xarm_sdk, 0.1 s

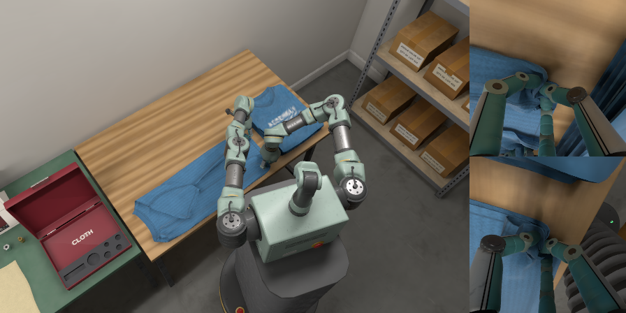R 432 -95 815, 1 0 -100, -100 -9 -1, 15, tips 0 -19 143, -7 -5 141, -17 8 143. L 623 -31 815, 0 0 -100, 90 -43 0, 13, tips 0 -5 143, 16 -10 143, -15 -11 144. Base. Camera -367 371 2445, 47 -17 -87, -31 -95 2
right.set_servo_cartesian([431.8, -95.1, 815.0, -179.7, 0.2, -84.9])
right.set_gripper_position(90)
right.move_thumb(0.0, -19.1, 143.4)
right.move_index(-7.3, -4.9, 140.7)
right.move_middle(-17.1, 7.8, 143.1)
left.set_servo_cartesian([623.3, -31.2, 815.1, 179.9, 0.2, 64.5])
left.set_gripper_position(75)
left.move_thumb(0.0, -5.3, 142.6)
left.move_index(15.6, -10.0, 142.9)
left.move_middle(-15.3, -11.2, 143.6)
base.move(0.0, 0.0, 0.0)

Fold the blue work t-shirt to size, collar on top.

right.set_servo_cartesian([431.9, -95.7, 813.7, -180.0, 0.1, -85.0])
right.set_gripper_position(97)
right.move_thumb(0.0, 1.9, 132.1)
right.move_index(-30.2, -17.8, 116.5)
right.move_middle(9.9, -6.0, 124.9)
left.set_servo_cartesian([623.6, -31.7, 813.8, 179.9, 0.2, 64.6])
left.set_gripper_position(99)
left.move_thumb(0.0, -24.9, 127.1)
left.move_index(-9.3, 5.2, 125.6)
left.move_middle(11.6, 6.7, 124.3)
base.move(-0.2, 0.0, 0.0)
